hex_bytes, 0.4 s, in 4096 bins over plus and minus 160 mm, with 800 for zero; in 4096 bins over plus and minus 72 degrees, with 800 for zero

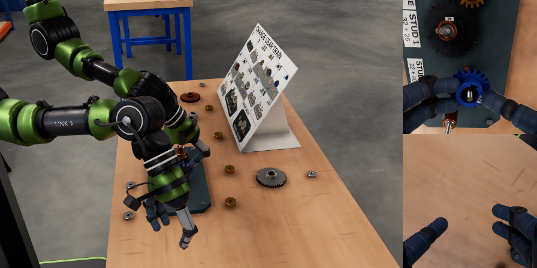R -69 568 550, 0 100 0, -67 0 74, 52, tips 0 -35 145, 12 34 147, -12 34 147. L -60 637 841, 1 100 -1, 100 -1 6, 22, tips 0 21 129, 12 -19 130, -12 -18 130. Base. Camera 698, -1 53 85, 100 2 0

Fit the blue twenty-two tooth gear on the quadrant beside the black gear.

8008008008008008009498008008008008008008008008007FF7FC8A4800800800F288007DC7FD8008157F7800800800800800800
